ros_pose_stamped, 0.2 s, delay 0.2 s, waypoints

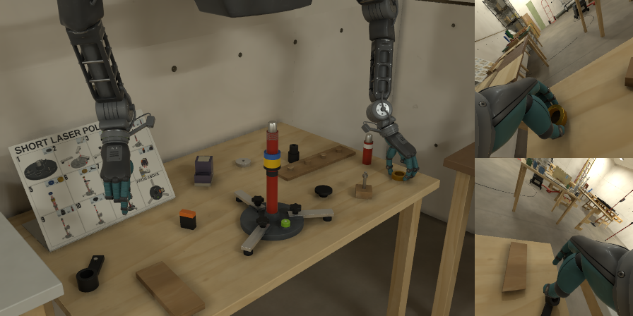R 133 -533 213, 0 0 -100, 83 -56 0, 29, tips 15 16 124, 15 77 126, 6 43 74, -10 40 66. L 248 399 17, 0 0 -100, -99 -12 0, 42, tips 15 -17 124, 24 -73 125, 6 -75 125, -10 -40 62. Base. Camera 1107 -971 805, -71 56 -42, 63 78 -2
right_pose: {position: {x: 0.1327, y: -0.5330, z: 0.2131}, orientation: {x: -0.883, y: -0.470, z: 0.001, w: 0.001}}
right_gripper: {position: 0.0290}
right_thumb: {thumb_x: 0.0145, thumb_y: 0.0162, thumb_z: 0.1241}
right_index: {index_x: 0.0151, index_y: 0.0770, index_z: 0.1256}
right_middle: {middle_x: 0.0061, middle_y: 0.0435, middle_z: 0.0740}
right_ring: {ring_x: -0.0100, ring_y: 0.0402, ring_z: 0.0659}
left_pose: {position: {x: 0.2484, y: 0.3992, z: 0.0167}, orientation: {x: 0.748, y: -0.664, z: 0.001, w: 0.001}}
left_gripper: {position: 0.0420}
left_thumb: {thumb_x: 0.0151, thumb_y: -0.0173, thumb_z: 0.1244}
left_index: {index_x: 0.0237, index_y: -0.0735, index_z: 0.1253}
left_middle: {middle_x: 0.0060, middle_y: -0.0750, middle_z: 0.1252}
left_ring: {ring_x: -0.0098, ring_y: -0.0401, ring_z: 0.0623}
base: {forward: 0.0000, left: 0.0000, turn_left: 0.000}

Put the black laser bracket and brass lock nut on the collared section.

right_pose: {position: {x: 0.1332, y: -0.5324, z: 0.2129}, orientation: {x: -0.883, y: -0.470, z: 0.001, w: 0.001}}
right_gripper: {position: 0.0289}
right_thumb: {thumb_x: 0.0148, thumb_y: 0.0161, thumb_z: 0.1241}
right_index: {index_x: 0.0153, index_y: 0.0769, index_z: 0.1253}
right_middle: {middle_x: 0.0060, middle_y: 0.0435, middle_z: 0.0742}
right_ring: {ring_x: -0.0100, ring_y: 0.0402, ring_z: 0.0653}
left_pose: {position: {x: 0.2484, y: 0.3976, z: 0.0618}, orientation: {x: 0.744, y: -0.669, z: 0.001, w: 0.002}}
left_gripper: {position: 0.0278}
left_thumb: {thumb_x: 0.0164, thumb_y: -0.0379, thumb_z: 0.1205}
left_index: {index_x: 0.0225, index_y: -0.0626, index_z: 0.1234}
left_middle: {middle_x: 0.0059, middle_y: -0.0640, middle_z: 0.1222}
left_ring: {ring_x: -0.0098, ring_y: -0.0406, ring_z: 0.0580}
base: {forward: 0.0000, left: -0.0002, turn_left: 0.000}
